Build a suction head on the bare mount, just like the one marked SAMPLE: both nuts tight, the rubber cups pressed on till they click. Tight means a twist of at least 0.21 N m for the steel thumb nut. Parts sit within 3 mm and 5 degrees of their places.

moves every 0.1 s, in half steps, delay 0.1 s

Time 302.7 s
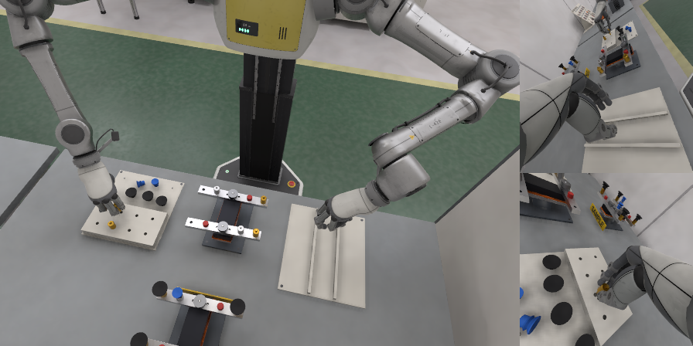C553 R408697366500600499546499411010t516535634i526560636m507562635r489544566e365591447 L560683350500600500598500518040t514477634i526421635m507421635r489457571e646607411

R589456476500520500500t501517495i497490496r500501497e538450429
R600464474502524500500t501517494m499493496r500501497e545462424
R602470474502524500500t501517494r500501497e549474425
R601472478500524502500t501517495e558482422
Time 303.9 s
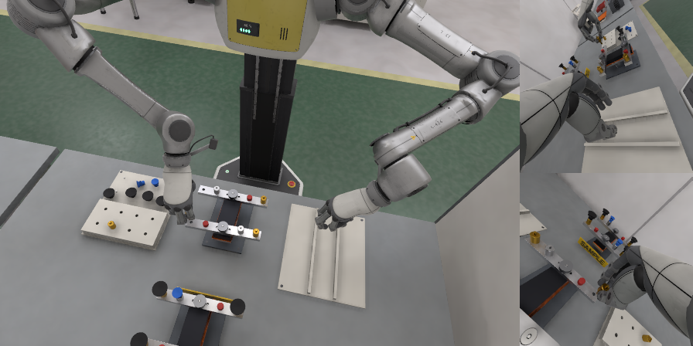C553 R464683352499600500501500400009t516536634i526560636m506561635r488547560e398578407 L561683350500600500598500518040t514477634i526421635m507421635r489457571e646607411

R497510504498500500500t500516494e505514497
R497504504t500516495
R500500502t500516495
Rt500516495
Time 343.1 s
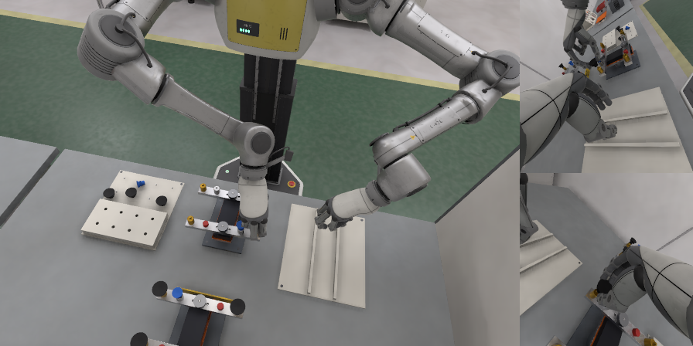C553 R509680344499600499501499400025t515531633i525572635m506572635r489546560e432587392 L561683350500600500598500519040t514477634i526421635m507421635r489457571e646606411

R497500504494500497500t499525491
R497502504491500494500t499525491
R495504505489500494500t499525491
R495504505491500494500t499525491e496514501
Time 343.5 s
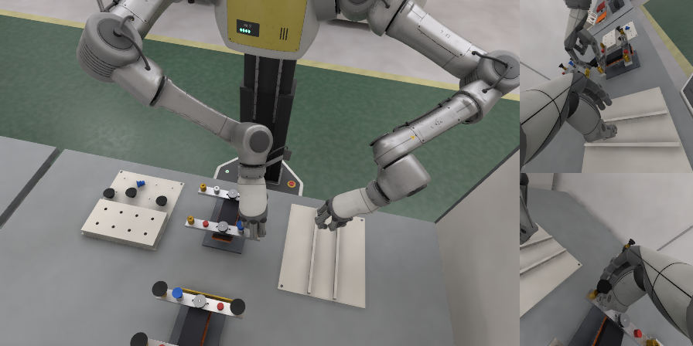C553 R508681344502600493501493400025t515531633i525572635m506572635r489546560e430590393 L561683350500600500598500519040t514477634i526421635m507421635r489457571e646606411

R497502506494500497500t499525491
R499500504t499525491
Rt499525491
Rt499525491
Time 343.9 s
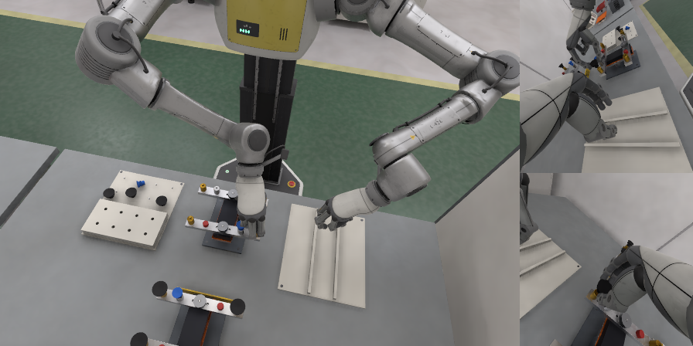C553 R508681344503600491501491400025t515531633i525572635m506572635r489546560e429590393 L561683350500600500598500519040t514477634i526421635m507421635r489457571e646607411

Rt499525491
Rt499525491
R497500504t499525491
R500504502t498525491
R500506502t498525491
R500506502498500500500t498525491
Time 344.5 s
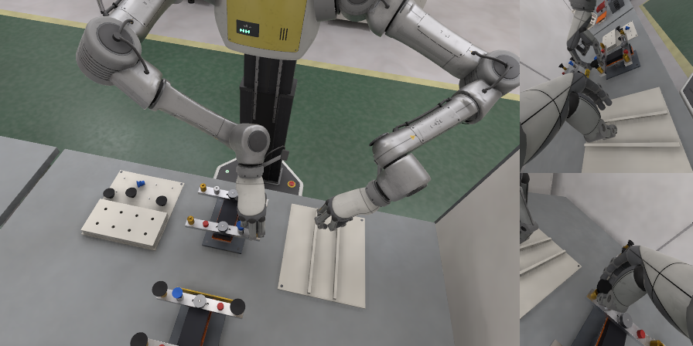C553 R508682344503600491501491400025t515531633i525572635m506572635r489546560e430591393 L561683350500600500598500518040t514477634i526421635m507421635r489457571e646607411

R498506502t498525491
Rt498525491
Rt498525491
Rt498525491
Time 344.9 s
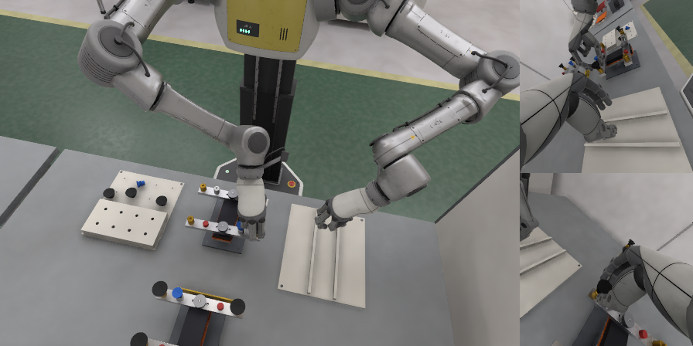C553 R508683344504599491501491400024t515531633i525572635m506572635r489546560e430592393 L561683350500600500598500519040t514477634i526421635m507421635r489457571e646607411

Rt498525491
Rt498525491
R498502502t498526491i498485496m500486495
R498506502t498526491
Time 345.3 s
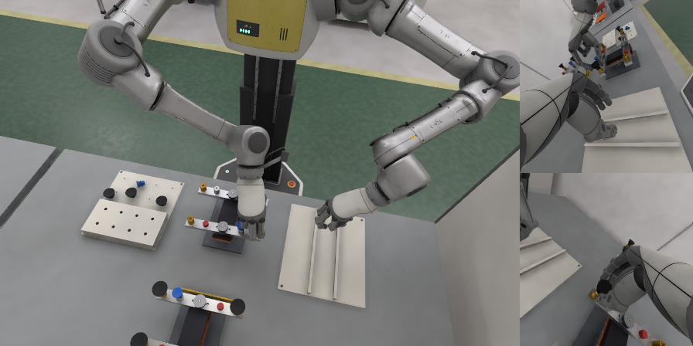C553 R508683344504599490501490400024t515531633i525572635m506572635r489546560e430592393 L561683350500600500598500519040t514477634i526421635m507421635r489457571e646607411

R498506502t498526491m500487495
Rt498527491
R496496501t498527491
R496490501t498527491
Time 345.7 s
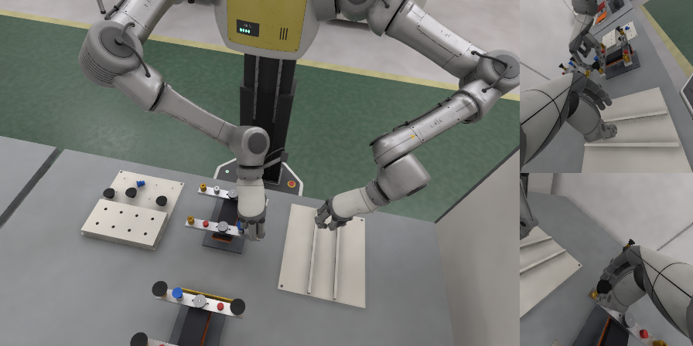C553 R508684344504599491501491400024t515531634i525571635m507571635r489546560e430593393 L561683350500600500598500519040t514477634i526421635m507421635r489457571e646607411

Rt498527490
Rt498527490
Rt498527490
Rt498527490
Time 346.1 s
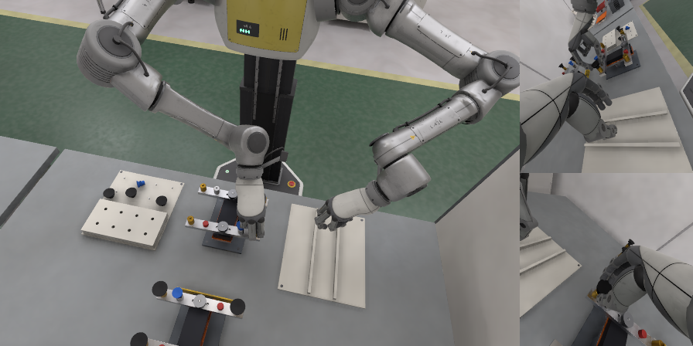C553 R508683344504600491501491400024t515530634i525571635m507571635r489546560e429592393 L561683350500600500598500518040t514477634i526421635m507421635r489457571e646607411

Rt498527491
Rt498527491
R498502502498500500500t498527491
R498506500496500499500t498527490
Rt498527490i499487496
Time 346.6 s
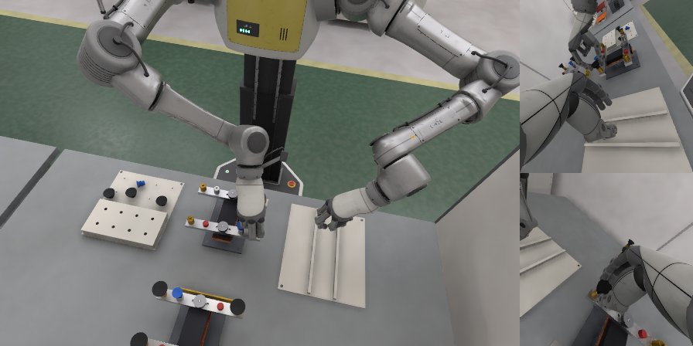C553 R508684344504599490501490400024t515530634i525571635m507571635r489546560e429592393 L561683350500600500598500519040t514477634i526421635m507421635r489457571e646607411

Rt498527490
Rt498527490i498487496
Rt498527491
Rt498521494i498490497m500491497
Rt499507498i500497499m500497499
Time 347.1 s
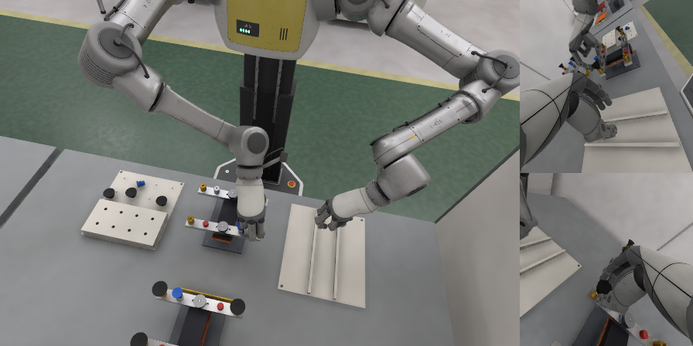C553 R508684344504599490501489401024t515530633i526571635m507571635r489546560e429593393 L561683350500600500598500519040t514477634i526421635m507421635r489457571e646607411

Rt500499500i501500500m500501500
Ri500501500
Ri500501500m500501500
Rt500500499i500501500m500501500
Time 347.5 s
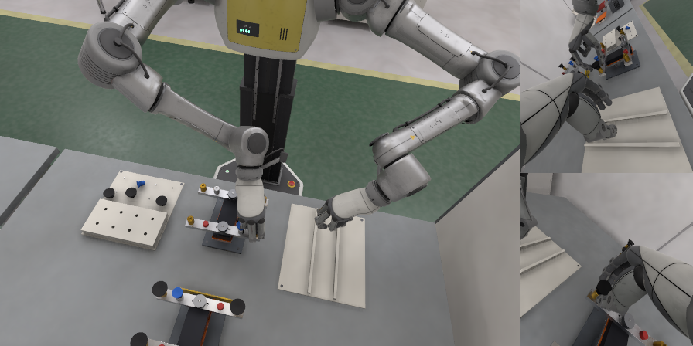C553 R508684343504599489501489401028t515528634i527572635m507572635r489546560e429593393 L561683350500600500598500519040t514477634i526421635m507421635r489457571e646607411

Rt500498500i500503500m500503500
Rt499493500i500507500m500507500r500499503
Rt499493501i499507500m500507500r500499506
Ri499505500r500499506
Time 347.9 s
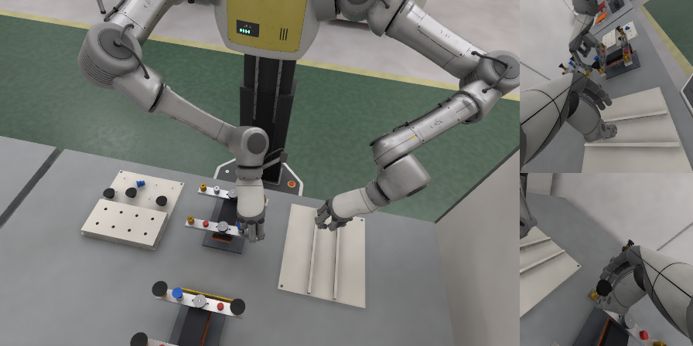C553 R508684344504599489501489401037t514524633i527577635m507578635r489545562e429593393 L561683350500600500598500519040t514477634i526421635m507421635r489457571e646607411

Rr500499506
Rr500499505
R497494504
R493466505
